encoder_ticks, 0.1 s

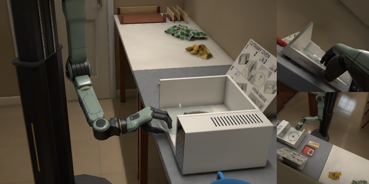R joints 50 -10 84 98 -77 -107, 490 -91 5, 76 36 -55, 49 24 84, 27, tips 20 33 148, 27 78 150, 5 79 150, -17 79 146. Torso joints 753. Base. Camera 756 -1355 821, -25 85 -45, 96 29 0
2618,1939,3004,3161,1166,831,27,20,33,148,27,78,150,5,79,150,-17,79,146,753,0,0,2048

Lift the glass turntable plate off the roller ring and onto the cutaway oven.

2625,1939,3000,3160,1159,828,20,20,35,148,27,73,150,5,74,150,-17,74,146,753,0,0,2048
